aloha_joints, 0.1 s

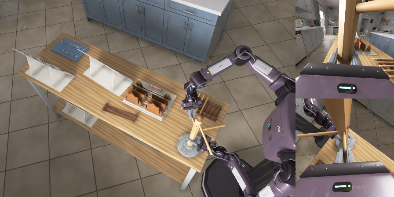R joints 104 29 -109 79 -67 39 29, 527 -71 1161, -21 42 -88, 89 46 0, 11. L joints 8 22 -70 90 51 -1 23, 504 -7 1015, 95 -30 0, -30 -95 0, 38. Torso joints 899. Base. Camera 599 615 2375, 16 -52 -84, -96 -26 -2
[0.147, 0.386, -1.227, 1.575, 0.890, -0.016, 0.409, 0.34, 1.816, 0.504, -1.901, 1.384, -1.169, 0.687, 0.498, 0.10, 0.899, 0.000, 0.000, 0.000]

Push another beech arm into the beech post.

[0.148, 0.385, -1.227, 1.572, 0.889, -0.014, 0.411, 0.25, 1.810, 0.502, -1.888, 1.396, -1.164, 0.679, 0.516, 0.00, 0.899, 0.000, 0.000, 0.000]
